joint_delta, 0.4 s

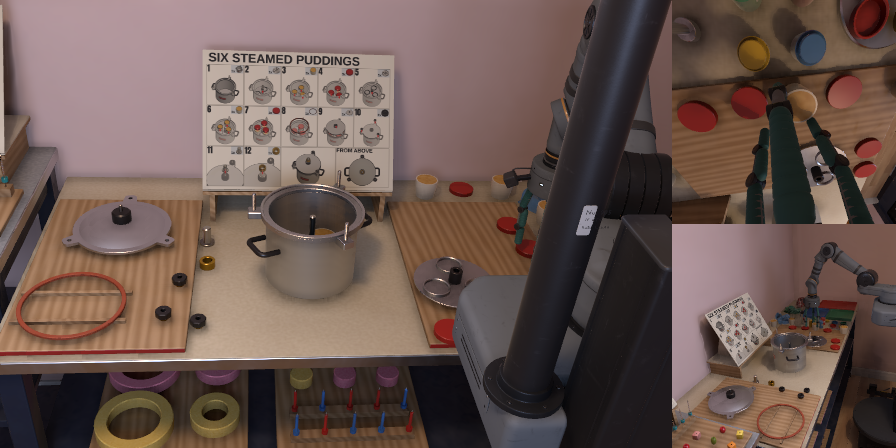R joints 20 -10 50 110 -6 24 36, 557 -121 60, 0 0 -100, -80 -60 0, 74. Torso joints 804. Base. Camera -600 474 864, 83 -12 -54, -10 -99 7

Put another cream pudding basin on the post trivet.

R499500510500503488503495 B500500500
